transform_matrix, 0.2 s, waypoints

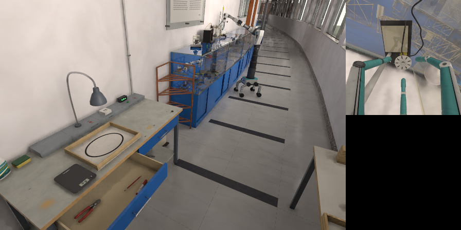R 660 -489 1362, 18 -5 -98, 63 77 8, 80, tips 0 -47 200, 40 23 199, -40 23 199. Base. Camera 2048 4100 1778, -6 -87 -49, -100 7 1
matrix: -0.753 0.633 0.180 0.660 0.635 0.771 -0.050 -0.489 -0.170 0.076 -0.982 1.362; gripper: 0.080; thumb: 0.000 -0.047 0.200; index: 0.040 0.023 0.199; middle: -0.040 0.023 0.199
base: 0.000 0.000 0.000

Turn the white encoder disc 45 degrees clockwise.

matrix: -0.775 0.605 0.180 0.663 0.609 0.792 -0.043 -0.489 -0.169 0.077 -0.983 1.346; gripper: 0.081; thumb: 0.000 -0.045 0.200; index: 0.039 0.023 0.199; middle: -0.039 0.023 0.199
base: 0.000 0.000 0.001
